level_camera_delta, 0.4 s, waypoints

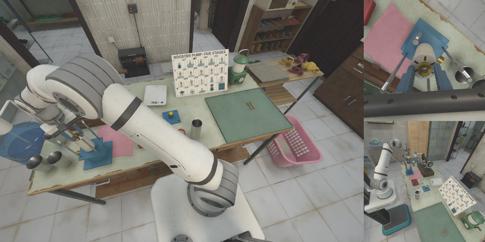R -485 567 330, 0 100 0, -57 0 -82, 36. Base. Camera 801, 0 81 58, 100 0 0

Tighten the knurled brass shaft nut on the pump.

R500500500500498501464 B500500500
